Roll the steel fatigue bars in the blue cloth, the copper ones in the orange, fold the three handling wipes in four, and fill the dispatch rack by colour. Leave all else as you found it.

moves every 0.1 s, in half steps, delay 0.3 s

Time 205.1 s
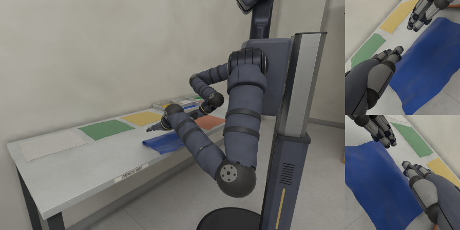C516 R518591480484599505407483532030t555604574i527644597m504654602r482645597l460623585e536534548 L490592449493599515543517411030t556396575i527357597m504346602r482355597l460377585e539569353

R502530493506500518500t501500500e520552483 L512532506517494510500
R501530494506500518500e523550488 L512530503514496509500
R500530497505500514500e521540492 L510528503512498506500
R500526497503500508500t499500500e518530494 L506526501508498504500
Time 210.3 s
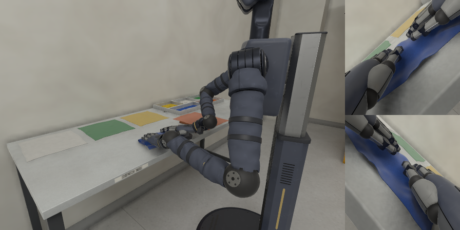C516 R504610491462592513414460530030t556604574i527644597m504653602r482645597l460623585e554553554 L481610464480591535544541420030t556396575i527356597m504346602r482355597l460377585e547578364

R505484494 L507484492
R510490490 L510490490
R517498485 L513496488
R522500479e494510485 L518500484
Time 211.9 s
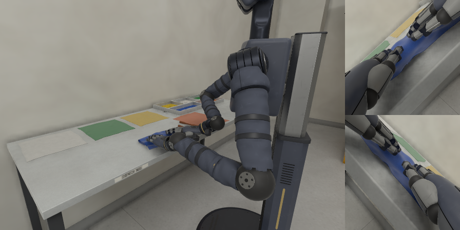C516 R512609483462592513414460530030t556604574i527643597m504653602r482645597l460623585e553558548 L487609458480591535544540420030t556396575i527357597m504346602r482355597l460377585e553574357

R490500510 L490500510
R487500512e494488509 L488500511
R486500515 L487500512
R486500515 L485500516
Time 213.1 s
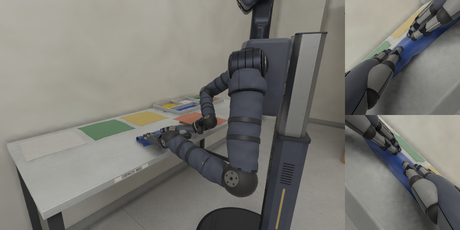C516 R503610491462591513414460530030t556604574i527643597m504654601r482645597l460623585e554553554 L479610466480591536544541420030t556396575i527357597m505347602r482355597l460377585e546578365

R485500513m500501500 L485500513
R487500512 L488500511
R490500510 L492500509
L495500506
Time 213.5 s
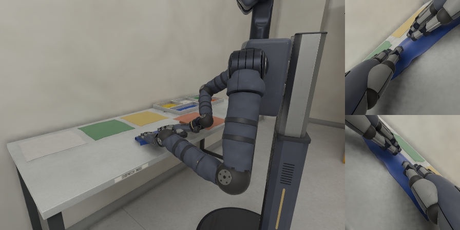C516 R500610495462592513413460530029t556604574i527643597m504653602r482645597l460623585e553551556 L475610469480591535544540420030t556396575i527357597m505347602r482355597l460377585e543580369

R498500501
hold
hold
hold
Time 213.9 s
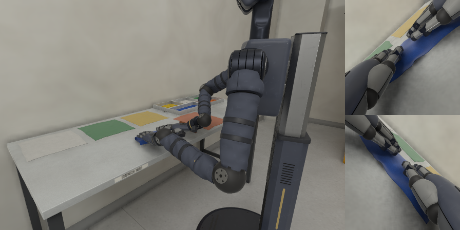C516 R498610496462592513413460530030t556604574i527643597m504654602r482645597l460623585e554549557 L474610471480591535544540420030t556396575i527357597m505347602r482355597l460377585e541581371

hold
hold
hold
hold
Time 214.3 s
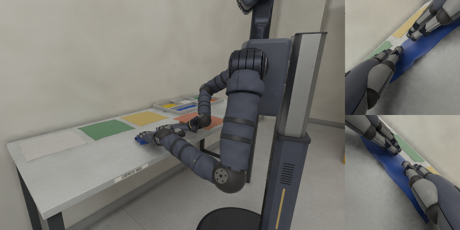C516 R498610496462592513414460530030t556604574i527643597m504654602r482645597l460623585e554549557 L474610471480591535544540420030t556396575i527357597m505347602r482355597l460377585e541581371

hold
hold
hold
hold
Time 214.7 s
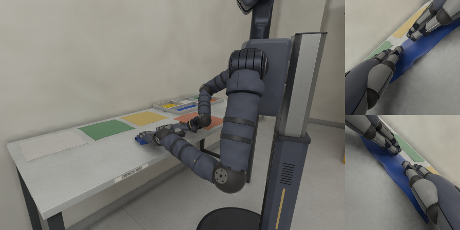C516 R498610496462592513414460530030t556604574i527643597m504654602r482645597l460623585e554549557 L474610471480591535544540420030t556396575i527357597m505347602r482355597l460377585e541581371

hold
hold
R502490499 L502492499
R503482498 L504482495
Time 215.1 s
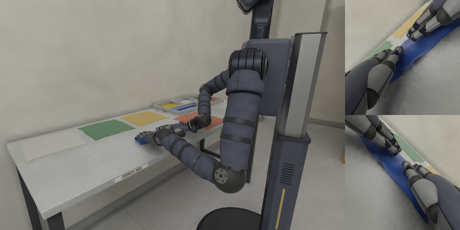C516 R498610496462592513414460530030t556604574i527643597m504654602r482645597l460623585e554549557 L474610471480591535544540420030t556396575i527357597m505347602r482355597l460377585e541581371

R503482498 L507480492
R506484495 L510484493
R512490489 L515490487
R520496480e493506488 L520496480
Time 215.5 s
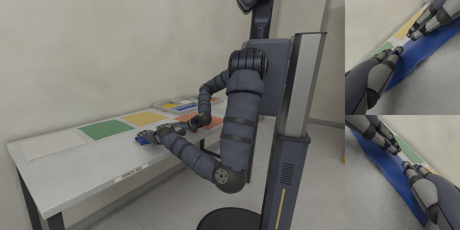C516 R498608496462592513414460530030t556604574i527643597m504654602r482645597l460623585e554549558 L474607470480591535544540420030t556396575i527357597m505347602r482355597l460377585e541580371

R530500470e493514480 L527500473
R535500467e496520478 L532500469
R531500472e497520480 L530500473
R522500479e498514484 L520500480
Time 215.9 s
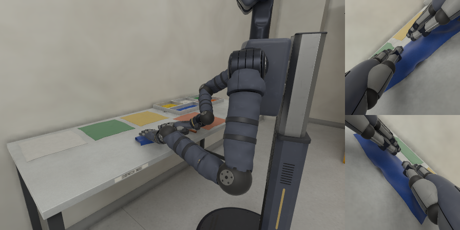C516 R501606493462592513414460530030t556604574i527643597m504654602r482645597l460623585e553549557 L478605467480591535544541420030t556396575i527357597m505347602r482355597l460377585e544579368

R513506488e499510488 L510504490
R505510496 L505510496
R502514499 L503514500
R502516499 L502516499
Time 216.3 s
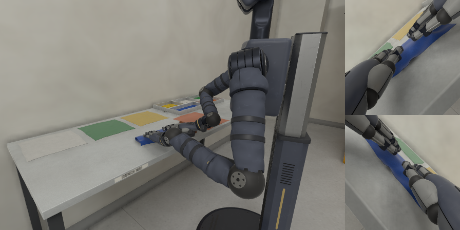C516 R507606487462592513414460530030t556604574i527643597m504654602r482645597l460623585e552553552 L483606462480591536544541420030t556396575i527357597m505347602r482355597l460377585e549577361

R502514499 L502514499
R502510499 L500510500
R498506501 L498506501
R495502504 L495502504
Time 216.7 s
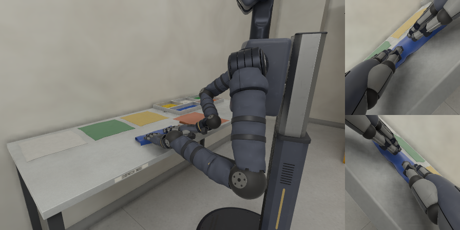C516 R508609487462592513414460530030t556604574i527643597m504654602r482645597l460623585e553555551 L484609461480591535544540420030t556396575i527357597m505347602r482355597l460377585e550577361

R493500508m500499500 L493500508
R490500510500500500500m500499500 L490500510
R485500513m500499500 L487500512
R483502515m500499499 L486500515
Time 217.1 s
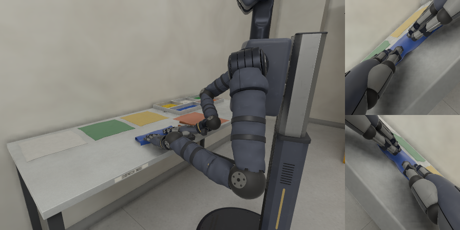C516 R507610487462591513414459530030t556604574i527643597m504654601r482645597l460623585e553555551 L483610462480591535544541420030t556396575i527357597m505347602r482355597l460377585e549577361

R483502517m500499499e498486511 L483500517
R481502519m500499498e497484512 L481500519
R480502520 L479500518
R478502521m500501495 L477500519
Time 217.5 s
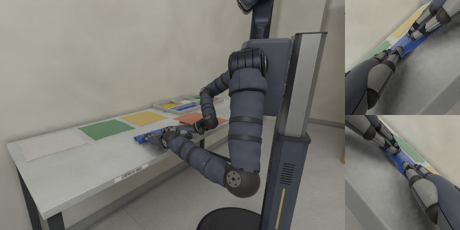C516 R504610490461591514414459530030t556604574i527643597m504653603r482645597l460623585e554554553 L480610465480591535544541420030t556396575i527357597m505347602r482355597l460377585e547578364

R478500521 L478500521
R477500519m500502497 L480502520
R477500519m500502499 L480500517
R480500520m500502500e498484511 L480500517
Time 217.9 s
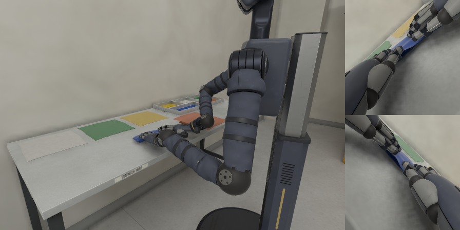C516 R500610494461591514414459530030t556604574i527643597m504654599r482645597l460623585e553551556 L476610469480591535544541420030t556396575i527357597m505346601r482355597l460377585e543580368

R483500517m500501501 L482500516
R483500515m500498504 L483500515
R487498512m500497505 L488500514
R490498510 L488500511i499501500
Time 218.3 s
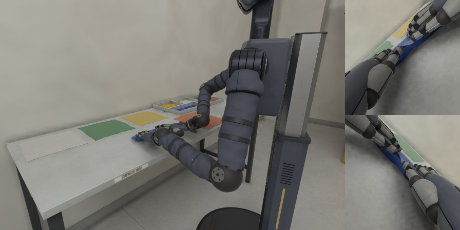C516 R495610499462591513414459530031t556604574i527643597m504657597r482645597l460623585e554548558 L471610473480591536544541420030t556396575i527356597m505347602r482355597l460377585e539581373

hold
R498500501 L498500501
Li500499500
hold
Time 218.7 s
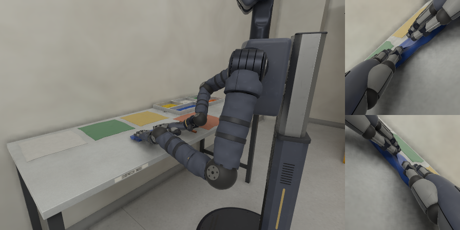C516 R493610501462591513414460530030t556604574i527643597m504654602r482645597l460623585e554547560 L469610476480591535544540420029t556396575i527357597m505347602r482355597l460377585e536581376

Rm500500499
R500498500 L501496502
R500496500m500500499 L504494502i500500499
L506496501
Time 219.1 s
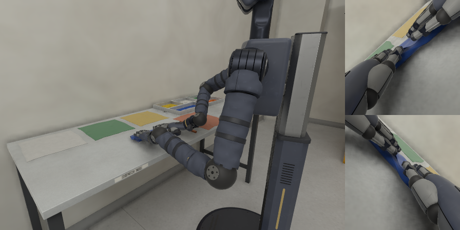C516 R493610501462591513414459530030t556604574i527643597m504654602r482645597l460623585e554547560 L469610476480591535544540420030t556396575i526356597m505347602r482355597l460377585e536581376

R502498499 L506498498i501500500
R503498498m500500501 L508498494
R506500495 L511500492
R508500494 L513500490
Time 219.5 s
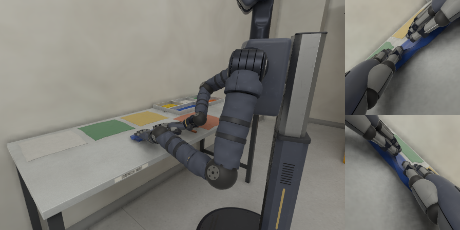C516 R493610501462591513414459530030t556604574i527643597m504653601r482645597l460623585e554546560 L469609476480591535544540420030t556396575i526356596m505347602r482355597l460377585e536581376

R508500494 L513500490
R508500494 L514498489
R508500494 L516500488
R508500494 L515500487
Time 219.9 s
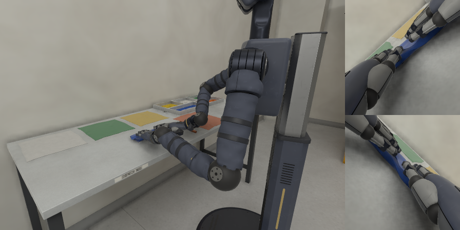C516 R494609500462591513414459530030t556604574i527643597m504654602r482645597l460623585e554547560 L472609474480591535544541420030t556396575i527356597m505347602r482355597l460377585e538581374

R510500493e496500498 L513500488
R508500494 L513500488
R506500495 L513500490
R506500495 L511500492
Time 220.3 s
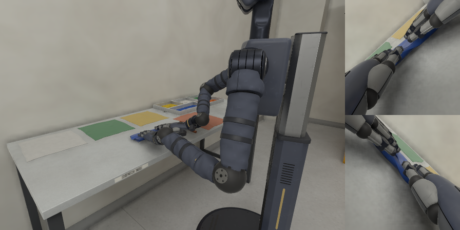C516 R496610499462591513414460530030t556604574i527643597m504653602r482645597l460623585e554548559 L475609471480591535544541420030t556396575i527356597m505347602r482355597l460377585e541580371

R506500495 L508500494
L505500496
hold
hold
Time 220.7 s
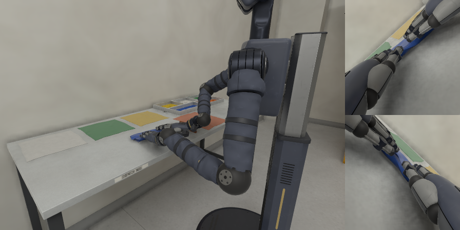C516 R497609498462591513414459530030t556604574i527643597m504653602r482645597l460623585e554548559 L478609469480591535544541420030t556396575i527356597m505347602r482355597l460377585e543580369

R500498500 L500498500
R500488500e500488500 L500490500e505492504
R500474500e500472500 L500474500e505476504
R500460500e500460500 L500460500e503462500
R500452500e500454503 L500452500e500458500
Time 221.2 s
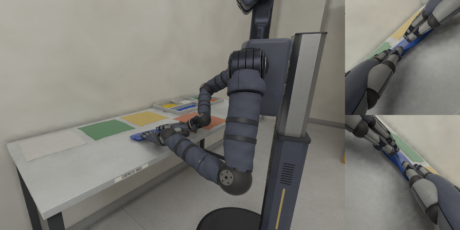C516 R498609497462591513414460530030t556604574i527643597m504653602r482645597l460623585e554549558 L478608469480591535544540420030t556396575i527356597m505347602r482355597l460377585e544580368

R500452500e500454503 L500452500e500458500
R501460502e500458500 L500460500e502458499
R501476502e502470499 L500476500e502466499
R500492500
